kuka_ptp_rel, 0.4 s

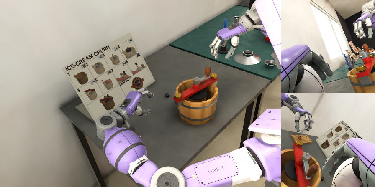R joints 115 46 -36 120 -92 85 -158, 481 -85 1034, 13 22 -97, 65 72 24, 32, tips 14 23 125, 24 70 125, 6 70 126, -10 40 66. L joints 99 62 -50 71 154 -74 -64, 571 254 943, 4 -75 -67, -36 61 -71, 44, tips 15 -18 124, 23 -76 125, 7 -76 125, -10 -40 66. Torso joints 249. Base. Camera -19 678 1557, 66 -44 -61, -64 -76 -14

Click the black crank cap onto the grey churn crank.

R: PTP_REL {A1 -24.57, A2 15.80, A3 17.77, A4 8.86, A5 3.82, A6 -16.29, A7 -5.47}
R: GRIP(32.4)
